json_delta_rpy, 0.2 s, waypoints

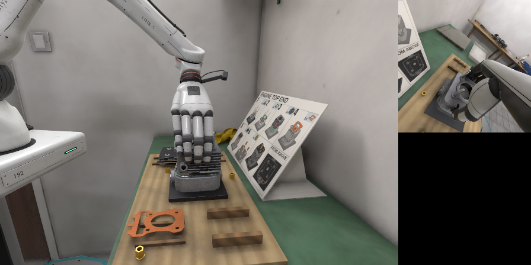R 585 149 931, -1 0 -100, 28 -96 0, 102, tips 21 7 177, 30 130 179, 6 130 178, -18 130 173, -39 129 154. Base. Camera 686 -410 1144, -18 94 -28, 98 18 -1

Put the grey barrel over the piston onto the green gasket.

{"arm": {"position": {"x": -0.5, "y": 0.4, "z": -0.6}, "grip": 0.77, "thumb": {"thumb_x": 0.0, "thumb_y": -2.5, "thumb_z": 0.0}, "index": {"index_x": 0.0, "index_y": 2.3, "index_z": -0.1}, "middle": {"middle_x": -0.1, "middle_y": 2.3, "middle_z": 0.0}, "ring": {"ring_x": 0.0, "ring_y": 2.2, "ring_z": 0.0}, "little": {"little_x": 0.0, "little_y": 3.0, "little_z": -1.0}}}
